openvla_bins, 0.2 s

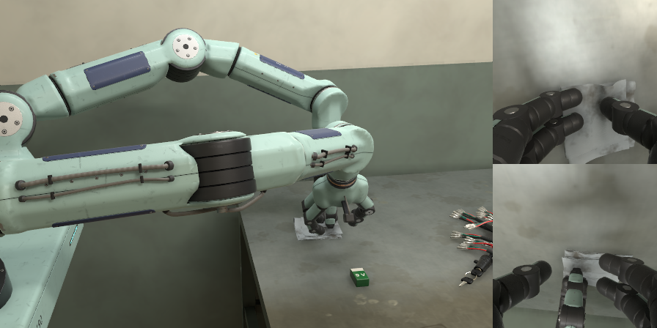R 201 128 1293, 7 57 82, -100 9 1, 53, tips 0 -38 177, 15 37 178, -15 37 178. L 199 126 1411, 3 99 13, 0 13 -99, 18, tips 0 40 176, 15 -1 175, -15 -1 175. Camera 606, -3 -95 -32

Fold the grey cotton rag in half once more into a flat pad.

128 128 128 128 128 128 88 128 128 128 128 128 128 128 128 128 128 129 127 145 128 128 31 128 128 128 128 128 128 128 128 128
